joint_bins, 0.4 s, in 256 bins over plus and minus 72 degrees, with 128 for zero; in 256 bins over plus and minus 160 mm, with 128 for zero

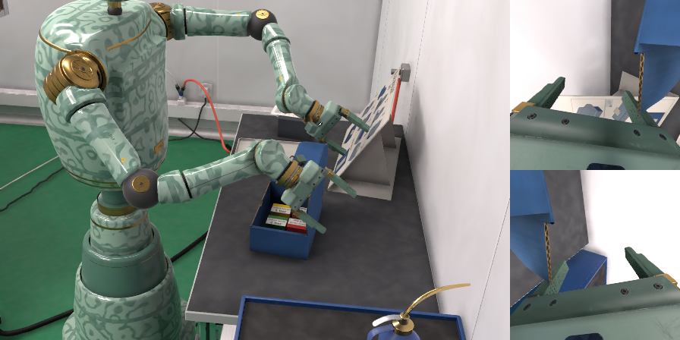R joints 52 26 -44 82 29 -68 -43, 697 -218 1061, 86 -3 -51, 50 26 82, 105. L joints 97 22 -118 85 45 -69 19, 675 150 1062, 86 11 -51, -52 19 -83, 105. Torso joints 413. Base. Camera 864 -1487 1912, -24 83 -51, 96 29 3

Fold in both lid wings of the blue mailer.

125 127 129 136 126 121 133 243 128 128 129 134 129 120 133 244 128 128 128 128
